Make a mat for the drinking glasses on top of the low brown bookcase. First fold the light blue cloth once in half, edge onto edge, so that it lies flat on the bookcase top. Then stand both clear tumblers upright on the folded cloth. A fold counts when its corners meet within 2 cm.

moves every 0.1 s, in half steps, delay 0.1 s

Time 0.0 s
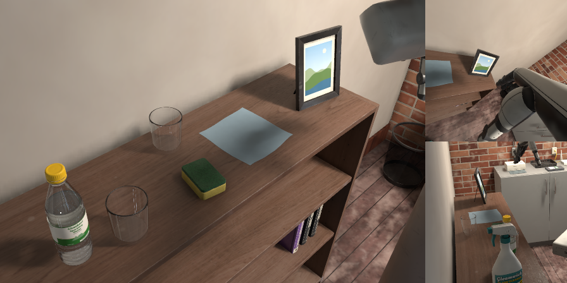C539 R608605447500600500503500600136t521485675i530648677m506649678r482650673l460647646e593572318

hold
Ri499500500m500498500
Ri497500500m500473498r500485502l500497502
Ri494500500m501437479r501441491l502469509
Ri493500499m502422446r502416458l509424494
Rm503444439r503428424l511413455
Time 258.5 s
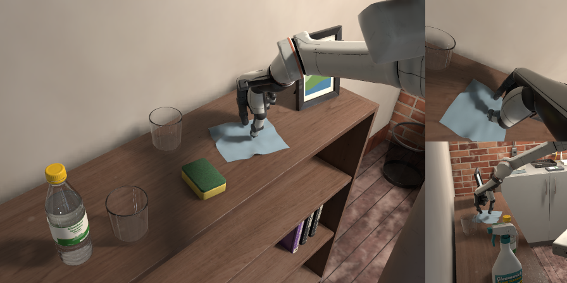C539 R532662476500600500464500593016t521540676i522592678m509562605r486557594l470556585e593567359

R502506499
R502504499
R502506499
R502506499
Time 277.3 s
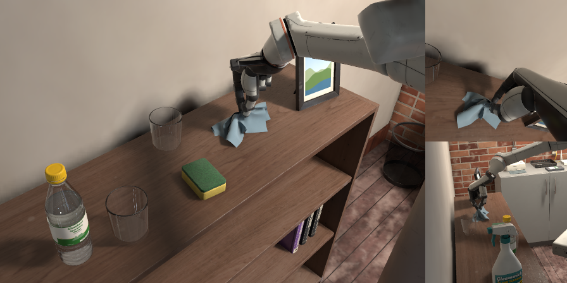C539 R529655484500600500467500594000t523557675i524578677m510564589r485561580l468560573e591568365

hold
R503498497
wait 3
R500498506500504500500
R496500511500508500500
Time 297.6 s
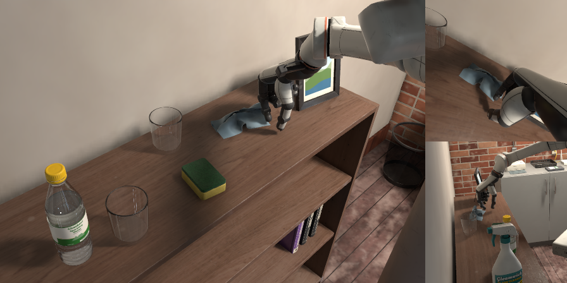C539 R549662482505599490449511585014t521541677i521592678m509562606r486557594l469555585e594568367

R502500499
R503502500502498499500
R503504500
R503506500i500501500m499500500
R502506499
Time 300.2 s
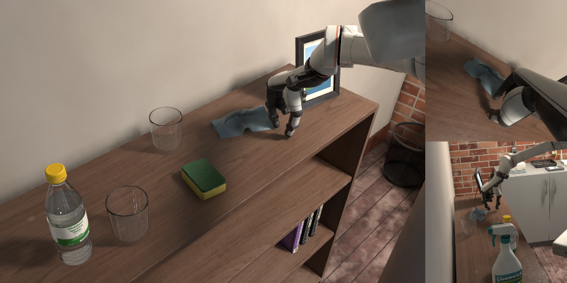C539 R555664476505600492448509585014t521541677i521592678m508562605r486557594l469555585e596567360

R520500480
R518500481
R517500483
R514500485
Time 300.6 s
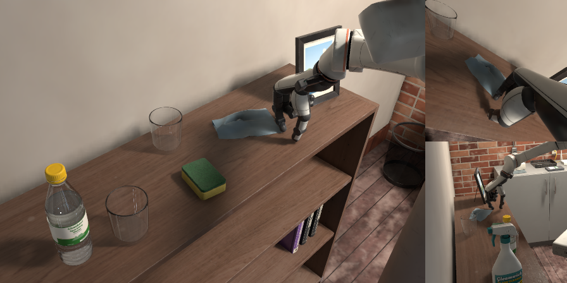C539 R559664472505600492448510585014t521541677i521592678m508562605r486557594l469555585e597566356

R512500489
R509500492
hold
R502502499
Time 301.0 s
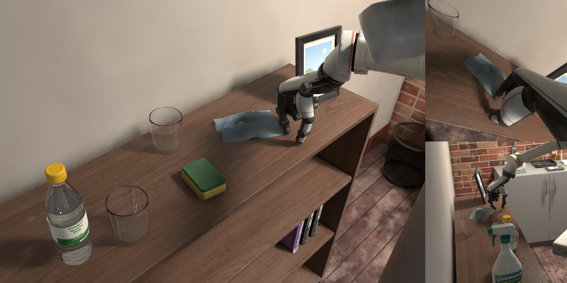C539 R560664471505600492448510585014t521541677i521592678m508562605r486557594l469555585e598566354

hold
Ri500502501
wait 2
R502488499
R500476497
R502464499i499500500
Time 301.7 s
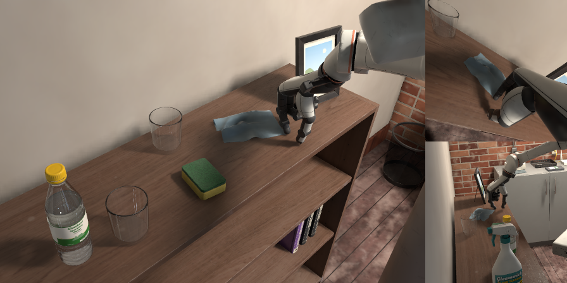C539 R560663471505599491448510585015t521541677i522593679m508562605r486557594l469555585e598566353

R502458499
R500460500i500499499
R500468500497500500500
R502482499
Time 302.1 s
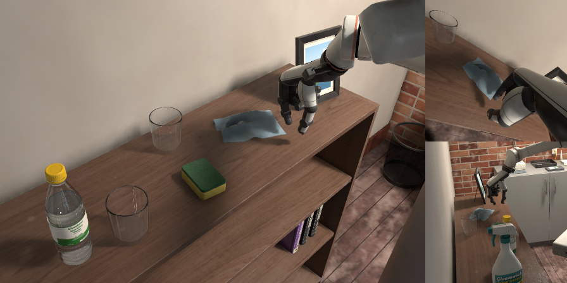C539 R560655471505599491448510585014t521541677i522591678m509562605r486557594l469555585e598566352

Ri500501500
hold
Rm499500500
Ri500501500
hold
Ri500501500
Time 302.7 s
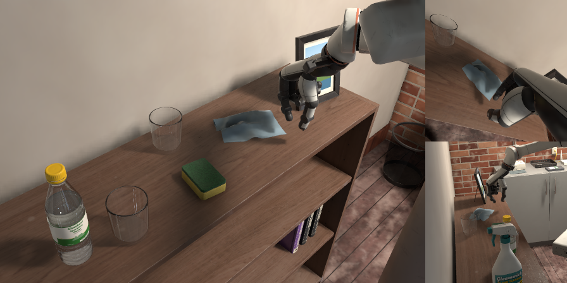C539 R560653471506599490448511585014t521541677i523591678m508562605r486557594l469555585e598566352

R500500500i500501500m499500500
hold
Ri500501500m499500500
Ri500501500m498500500
Ri501501500
R492498497501502502500
R475498493501504502500i501501501m499500500
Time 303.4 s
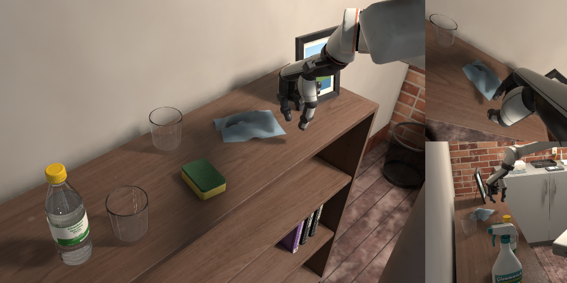C539 R560653471505599490448511585014t521541677i524591678m506562606r486557594l469555585e598566352

R454498487502504499500m498500500
R430500481502506499500i501501500
R415498479500508500500
R409498478501510502500m498500500
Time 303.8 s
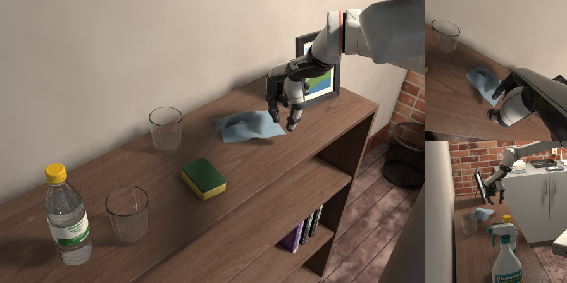C539 R550653469505599491451511587014t521541677i526591678m505562606r486557594l469555585e598566352

R412500479501510502500i500501500
R415502479501508502500i501501500
R429512483501506502500m498499500
R448526487i501502500
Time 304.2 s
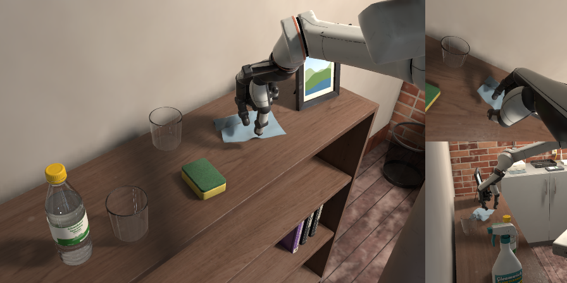C539 R528654464505599491458510590014t521541677i528590678m503562606r486557594l469555585e594567356

R467534492m498500499
R478534493500500503500m498500499
R489526496i500501500m498500500
R497512497m498500500
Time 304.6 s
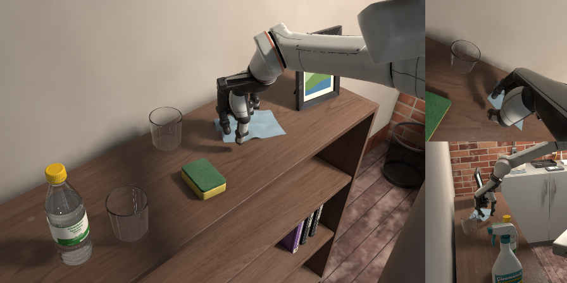C539 R520661463505599491459510591015t521541677i529592678m502562605r486557594l469555585e592567359

hold
hold
hold
R502498499
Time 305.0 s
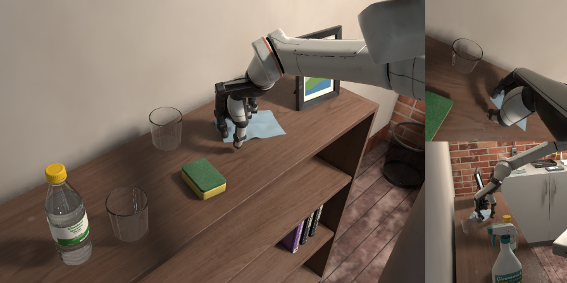C539 R520662463504600491459510591015t521541677i530592678m501562606r486557594l469555585e592567358

R502502499
R502504499498500501500
R502506499r499500500
R503506500
R503506500
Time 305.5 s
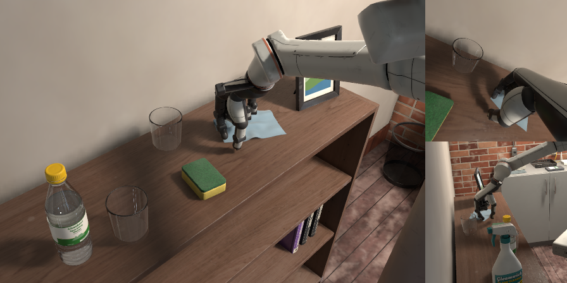C539 R520664463504599490459510591015t521541677i530592678m501562605r485557594l469555585e592567359

R502506499i497500500m501500500
R503506497i496500500m502500500
R503498497i495500501m503500500
Ri494500501m503501501r501500500
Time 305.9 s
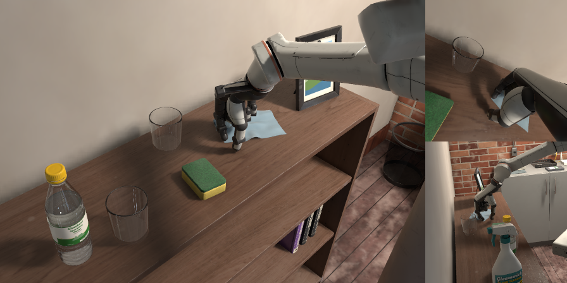C539 R520664463503600491459510591014t521541677i528592678m503561605r485557594l469555585e591567359

Ri494499500
Ri494498500m502501501
Ri495497500
hold
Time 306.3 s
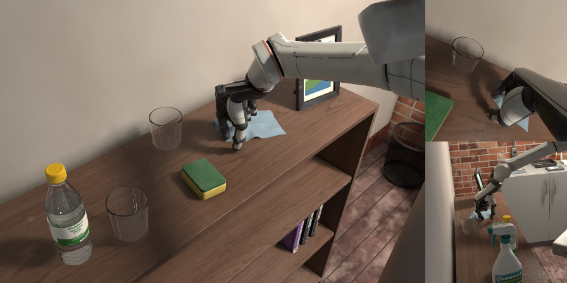C539 R520664463504599491459510591015t521541677i523594678m506560604r486557594l469555585e592567359

Ri496497499m500502501
Ri497497499m500502501
hold
R504502499499500498500i497497499m500501502
R505502496m501501502
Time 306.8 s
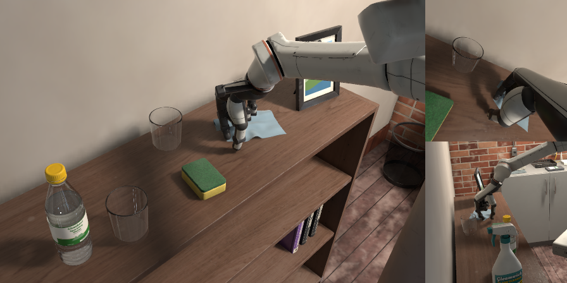C539 R520664463504599491459510591014t521541677i521592679m507561604r486557594l469555585e591567359

R506502495499500498500
R505502490
R508500485
R508500479
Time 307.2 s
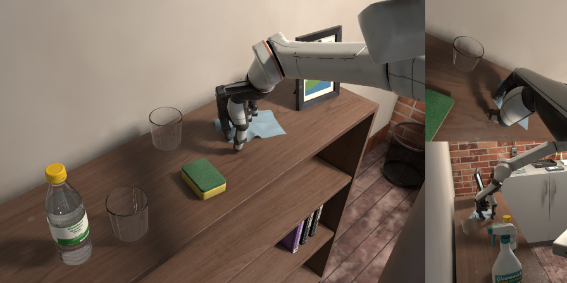C539 R521664461504599490459511591014t521541677i521591678m508562605r486557594l469555585e592567358

R509500476i496498499
R510500475
R510500475i496499499
R510500478
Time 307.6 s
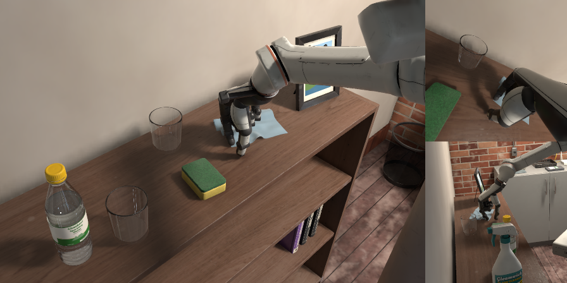C539 R522664456504599491459510591014t521541677i521591678m508562605r486557594l469555585e595566354

R507500483
R506500489i496500499
hold
R503500497
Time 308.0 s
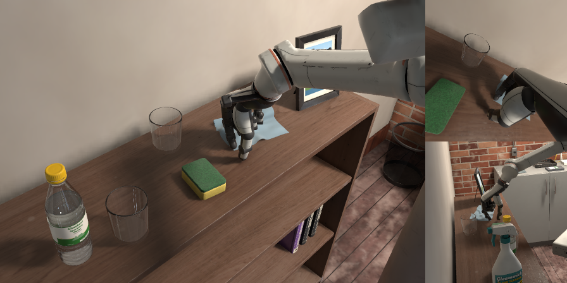C539 R523664454504599490459511591014t521541677i521591678m508562606r486557594l469555585e596566352

R502500499
Ri496501499
Ri496501500
hold
R502498499
R502488499
R502476499i496501500
R503464500i498500500
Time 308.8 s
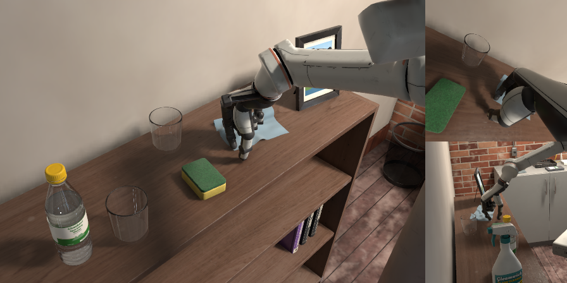C539 R523663454505599490459511591015t521541677i521592678m508562606r486557594l469555585e597566351

R503458500i499500500
R502458499i500499500
R502468499
R502482499i501500500
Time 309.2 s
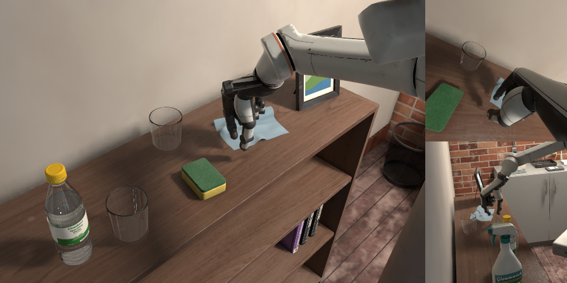C539 R523655454505599490459511591015t521541677i521592678m508562606r486557594l469555585e598566350

R502494499500500500500
Rm499500500
hold
R501498502t500499500i500501500
R499500511503500500500t500495500i500505500
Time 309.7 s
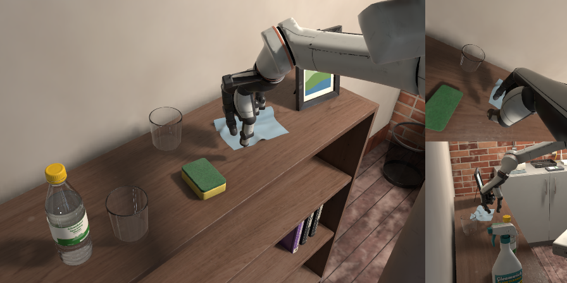C539 R523653454505599490459511591015t521541677i523592678m508562606r486557594l469555585e598566350

R494502527505498503500m499500500
R487504546510498505500i500504500
R483504563511498506500
R481506567511498506500i500501500m499500500
